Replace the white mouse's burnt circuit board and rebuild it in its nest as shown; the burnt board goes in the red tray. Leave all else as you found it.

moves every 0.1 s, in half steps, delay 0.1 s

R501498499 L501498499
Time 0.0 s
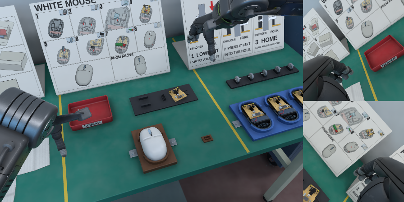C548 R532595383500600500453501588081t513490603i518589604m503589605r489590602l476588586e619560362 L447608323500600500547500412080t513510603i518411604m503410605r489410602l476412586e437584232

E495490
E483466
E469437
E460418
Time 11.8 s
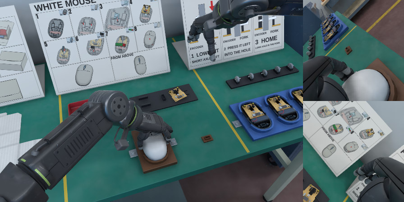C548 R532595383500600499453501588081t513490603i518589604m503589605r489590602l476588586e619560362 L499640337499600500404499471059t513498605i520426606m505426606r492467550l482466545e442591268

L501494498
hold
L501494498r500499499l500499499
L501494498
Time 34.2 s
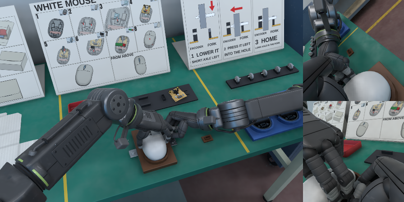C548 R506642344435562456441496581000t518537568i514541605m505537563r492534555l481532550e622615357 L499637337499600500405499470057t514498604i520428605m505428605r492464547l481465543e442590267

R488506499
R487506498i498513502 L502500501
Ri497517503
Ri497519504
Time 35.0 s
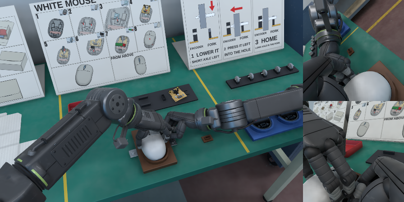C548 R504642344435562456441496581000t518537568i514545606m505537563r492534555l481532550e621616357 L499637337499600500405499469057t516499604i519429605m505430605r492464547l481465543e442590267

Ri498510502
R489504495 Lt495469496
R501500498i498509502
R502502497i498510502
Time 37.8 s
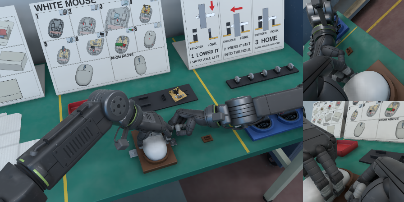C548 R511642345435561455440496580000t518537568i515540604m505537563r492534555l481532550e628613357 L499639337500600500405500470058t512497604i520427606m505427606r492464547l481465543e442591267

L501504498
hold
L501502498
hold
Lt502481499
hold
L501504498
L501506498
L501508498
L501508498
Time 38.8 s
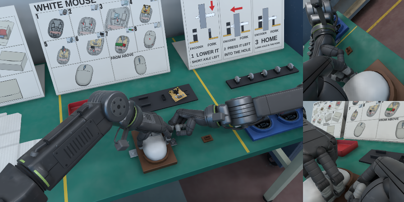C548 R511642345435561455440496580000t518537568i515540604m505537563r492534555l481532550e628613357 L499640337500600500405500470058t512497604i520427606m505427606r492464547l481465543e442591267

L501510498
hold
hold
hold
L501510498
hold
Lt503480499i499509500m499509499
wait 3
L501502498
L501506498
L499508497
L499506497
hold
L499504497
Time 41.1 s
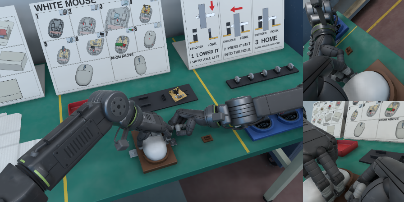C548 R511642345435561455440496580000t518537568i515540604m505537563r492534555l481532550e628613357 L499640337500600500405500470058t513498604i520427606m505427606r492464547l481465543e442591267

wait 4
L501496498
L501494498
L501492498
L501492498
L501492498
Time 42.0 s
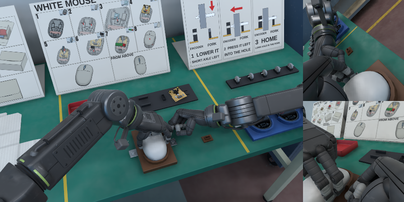C548 R511642345435561455440496580000t518537568i515540604m505537563r492534555l481532550e628613357 L499639337500600500405500470058t513497604i520427606m505427606r492464547l481465543e442591267

L501494498t500480499m500509499
hold
hold
hold
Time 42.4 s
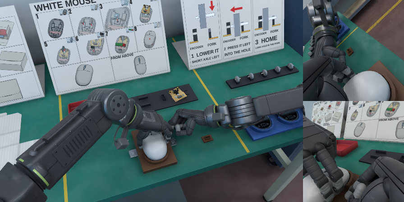C548 R511642345435561455440496580000t518537568i515540604m505537563r492534555l481532550e628613357 L499638337500600500405500470058t513497604i520427606m505427606r492464547l481465543e442591267

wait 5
L501502498
L499504497
L498506499
L498504499
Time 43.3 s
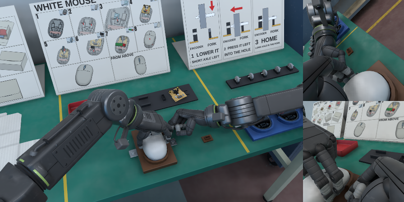C548 R511642345435561455440496580000t518537568i515540604m505537563r492534555l481532550e628613357 L499639337500600500405500470058t513497604i520427606m505427606r492464547l481465543e442591267

L500506500
hold
L500504500
hold
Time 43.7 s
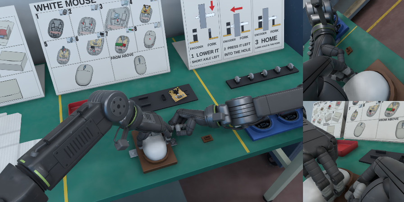C548 R511642345435561455440496580000t518537568i515540604m505537563r492534555l481532550e628613357 L499640337500600500405500470058t513497604i520427606m505427606r492464547l481465543e442591267

hold
Lt500489500i500505500m500505499
Lt500499500i500501500m500501500
Lt500501500i500499500m500499500
Lt500501500i500499500m500499500
Lt500502500i500498500m500498500
Lt500502500i500497500m500497500
Lt500503500i500495500m500495500r500500501l500500501
Lt500502500i500497500r500500503l501502503
Lr500501503l500501503
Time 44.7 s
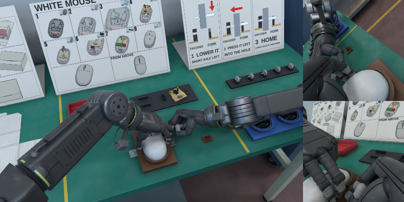C548 R511642345435561455440496580000t518537568i515540604m505537563r492534555l481532550e628613357 L499640337500600500405500470067t513501604i520422606m505422606r492464547l481465543e442591267

Lr500502505l501501504
Ri499503501 Lr500501503l500501503
Lt500499501r500500503l501501503
Ri500500501 Lr500500502
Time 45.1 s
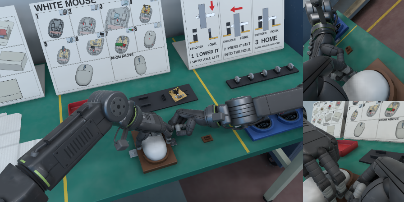C548 R511642345435561455440496580000t518537568i514540604m505537563r492534555l481532550e628613357 L499640337499600500405499470069t513502604i520420606m505420606r492466553l482467548e442591267

Lt500499500
Ll500500501
Ri500499500 Lr500501501
hold
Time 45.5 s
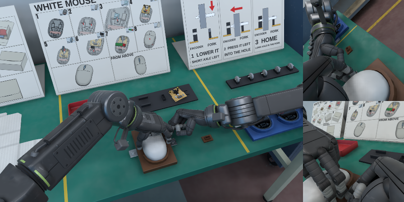C548 R511642345435561455440496580000t518537568i515540605m505537563r492534555l481532550e628613357 L499640337500600500405500470068t513501604i520421606m505420606r492466555l482467550e442591267

Lm500500499
L501496498
L501490498
L503486499500502500500
L503488499
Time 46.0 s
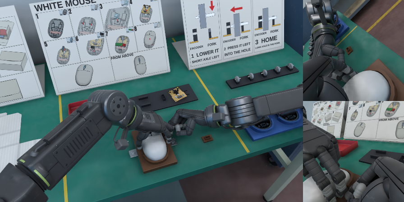C548 R511642345435561455440496580000t518537568i514540605m505537563r492534555l481532550e628613357 L499639337500600500405500470068t513501604i520421606m505420605r492467555l482467550e442591267

hold
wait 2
Lt500497500i500501499m500503500
Lt500494500i500504499m500506500
Li500505500
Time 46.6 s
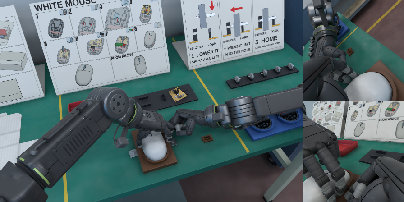C548 R511642345435561455440496580000t518537568i514540605m505537563r492534555l481532550e628613357 L499638337500600500404499471067t513501604i520421605m505420605r492467555l482467550e442591268

Lt500499500i500507500m500505500
Li500507500m500505500
Li500501500m500505500
Lt500498500i499501500m500500501
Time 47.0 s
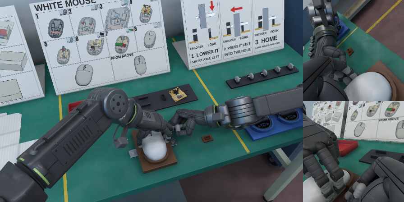C548 R511642345435561455440496580000t518537568i514540605m505537563r492534555l481532550e628613357 L499638337500600500404500471059t513499604i520427605m505427605r492467555l482467550e442591268

Lt500492500i499503500m500501500
Lt500488500i499506500m500503499r500500498l500500498
Lt500485500i500508500m500506499l501500498
Lt500487500r500500497l501500498
Lt501486500i500509500m500507500l501500498
Lr500500498
L501498498r500500498l500500498
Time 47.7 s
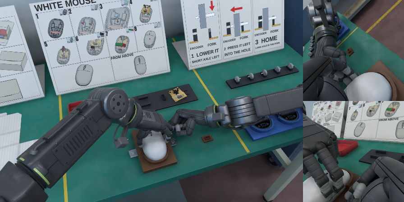C548 R511642345435561455440496580000t518537568i514540605m505537563r492534555l481532550e628613357 L499638337500600500404500471056t513497604i520428605m505428605r492467552l483467547e442591268

L499496497
Lt501485500r500500498l500500498
L499494497
Lt501486500r500499498l500499498
L501494498
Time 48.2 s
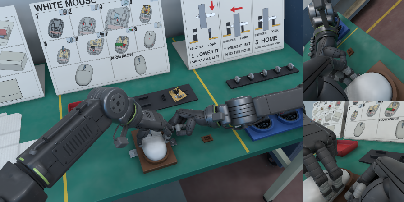C548 R511642345435561455440496580000t518537568i514540605m505537563r492534555l481532550e628613357 L499638337500600500404500471056t513497604i521428605m505428606r492467550l482467545e442591268

L501494498
L500494500
Lr500499499l500499499
hold
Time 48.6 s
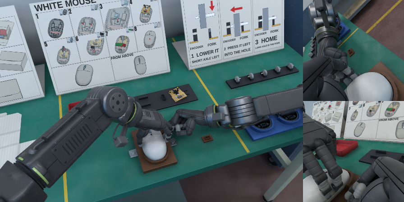C548 R511642345435561455440496580000t518537568i514540605m505537563r492534555l481532550e628613357 L499637337500600500404500471056t513497604i521428605m505428606r492466548l482466544e442590268

L501498498
hold
Lr499499499
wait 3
L501500498
L501502498
L501504498
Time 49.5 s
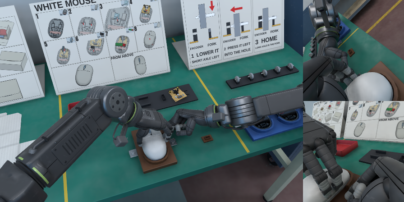C548 R511642345435561455440496580000t518537568i514540605m505537563r492534555l481532550e628613357 L499637338500600500404500471056t513497604i521428605m506428606r491464547l482465543e442590268

L501504498
L501504498
hold
L499502497
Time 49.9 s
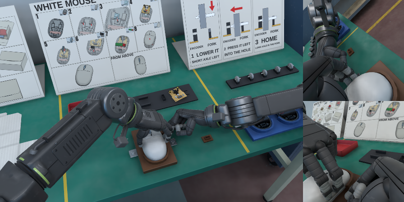C548 R511642345435561455440496580000t518537568i514540605m505537563r492534555l481532550e628613357 L499638338500600500404500471056t513497604i521428605m506428606r491464547l482465543e442591268

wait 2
R499500497
R495500497
R492502494500502500500
R491502496
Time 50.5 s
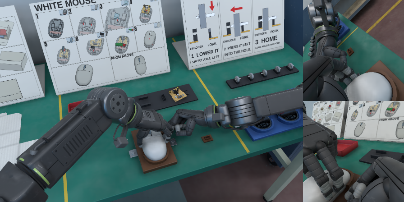C548 R511642345435561455440496580000t518537568i514540605m505537563r492534555l481532550e628613357 L499638337500600500404500471056t513497604i521428605m505428606r491464547l482465543e442591268

R491502496502502501500
hold
R495500497
R495500497
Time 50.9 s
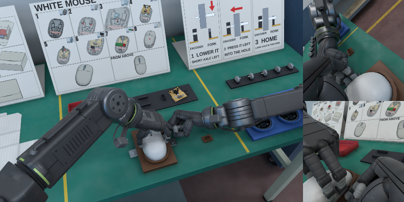C548 R509642345435561456441496581000t518537568i514540605m505537563r492534555l481532550e626615356 L499638337500600500404500471056t513497604i521428605m505428606r491464547l482465543e442591268

R495500497
R495498497
R495498497
hold
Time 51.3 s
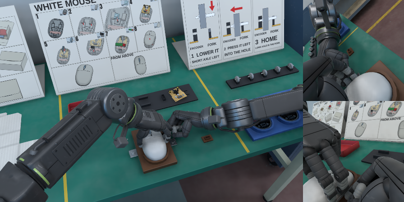C548 R508642344435561456441495581000t518537568i514540605m505537563r492534555l481532550e625615356 L499638337500600500404500471056t513497604i521428605m505428606r491464547l482465543e442591268

R495500497
hold
R496498495
R495498494
R499498497
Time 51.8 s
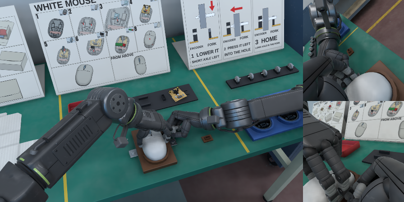C548 R508642344435561456441495581000t518537568i515539604m505537563r492534555l481532550e624615356 L499638338500600500404499471056t513497604i521428605m505428606r491464547l482465543e442591268

hold
Ri500502501 L499498497
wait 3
R499498497
hold
R498498496i499502501
R496498495
hold
hold
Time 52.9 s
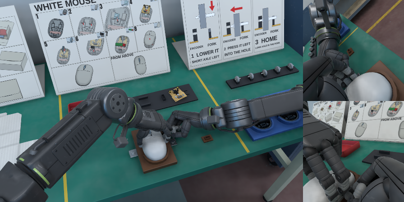C548 R508642344435561456441495581000t518537568i515540604m505537563r492534555l481532550e624615356 L499638338500600500404500471056t513497604i521428605m505428606r491464547l482465543e442591268

hold
R496498495
hold
R496496495
hold
R495494494
hold
R496494495 Lt502485500m499506499
R496494495
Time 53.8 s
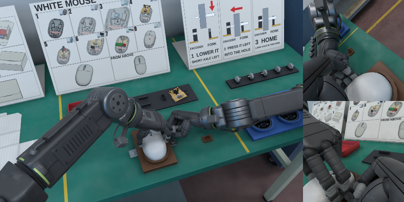C548 R508642344435562456441496581000t518537568i515539604m505537563r492534555l481532550e624615357 L499638338500600500404500471056t513497604i521428605m505428605r491464547l482465543e442591268

R495492494
hold
hold
R496494495
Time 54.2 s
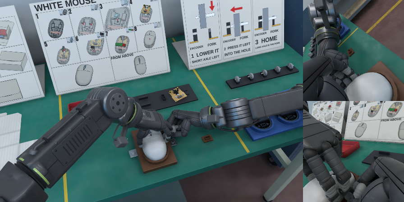C548 R508642344435562456442496581000t518537568i515539604m505537563r492534555l481532550e624615357 L499638338500600500404500471056t513498605i521429605m505429605r491464547l482465543e442591268

L499502497
R495494494
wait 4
R490496493 Lt500485500
hold
R488496492
R488494489i500502500
R488494489
R488494489
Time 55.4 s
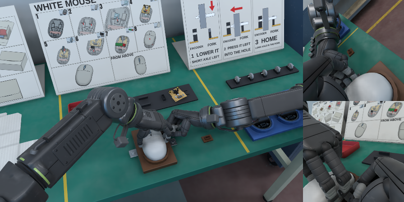C548 R507641345435562456442496581000t518537568i515538604m505537563r492534555l481532550e624615357 L499638338500600500404500471056t513498605i521429605m505429605r491464547l482465543e442591267

R488496489i499504502
R488496489i499503502
R488498489
Ri499503501
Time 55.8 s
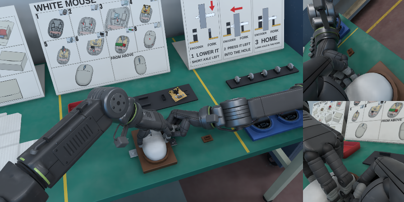C548 R507641344435562456442496581000t518537568i515535602m505537563r492534555l481532550e623615357 L499638338500600500404500471056t513498605i521429605m505429605r491464547l482465543e442591267

R486500488
R486500488
hold
R487500486
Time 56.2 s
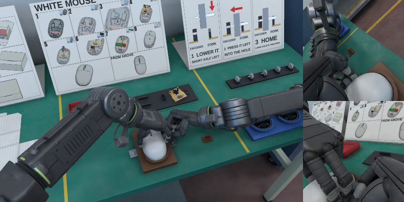C548 R507641345435562456442495581000t518537568i516533601m505537563r492534555l481532550e623615357 L499638338500600500404499471056t513498605i521429605m505429605r491464547l482465543e442591267

R487500486
R486502488
hold
hold
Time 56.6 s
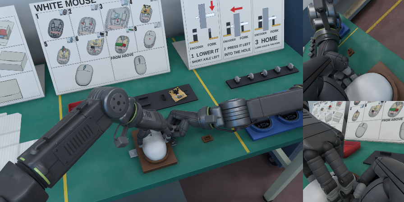C548 R506642345434562456442495581000t518537568i516532601m505537563r492534555l481532550e623616357 L499638338500600500404500471056t513498605i521429605m505430605r491464547l482465543e442591267

R487500486
hold
R487500486i499506503
Lt499484500i499506500m501504499
R486500485
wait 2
R490500486 L497498498
R495498487 L497496498
R498498489i499507504
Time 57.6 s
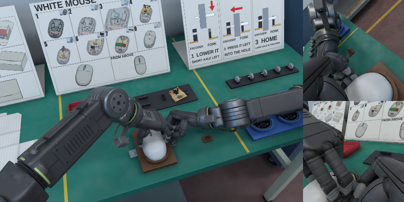C548 R506642345434561456441495581000t518537568i516531600m505537563r492534555l481532550e622616357 L499638338500600500404499471056t513498605i520429605m506429604r491464547l482465543e442591267

R501498491 L498494499
R505500493i499507503 L498492499
R506500495 L498492499
R508500498i498508502 L499490497
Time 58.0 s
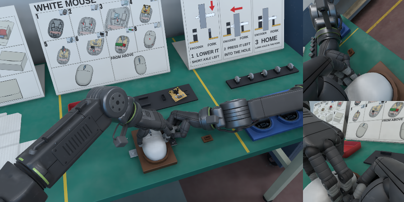C548 R507641344435561456441495581000t518536568i516535603m505537563r492534555l481532550e623616357 L499637337500600500404500471055t512496605i520428605m506428605r491464547l482465543e442591267

R512500501i498508502 L499492497t501488499i499509499m499506499
R513500502i498508502 L501492498
R513498502i499505501 L501492498
R510498500i500501500
